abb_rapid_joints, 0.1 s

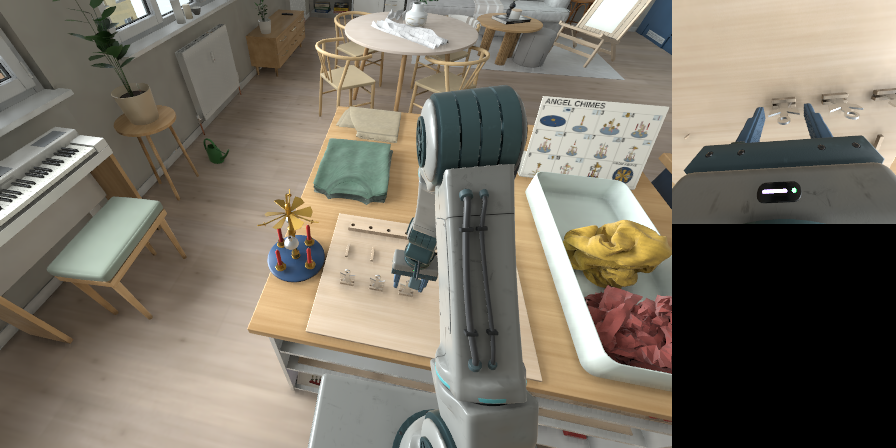R joints -18 38 -14 126 27 19 -17, 456 42 58, 0 0 -100, 4 100 0, 56. Torso joints 614. Base. Head 10 48. Camera 1 164 783, 66 12 -74, 17 -99 0
MoveAbsJ [-18.1,38.0,-14.1,125.7,27.1,19.4,-16.8], vmax, fine, tool0;
g_MoveTo 55.9;
Set_torso [613.6];
Set_base [0.0,0.0,0.0];
Set_head [9.9,48.0];

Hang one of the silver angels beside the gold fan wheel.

g_MoveTo 32.7;
Set_base [0.0,0.1,0.0];
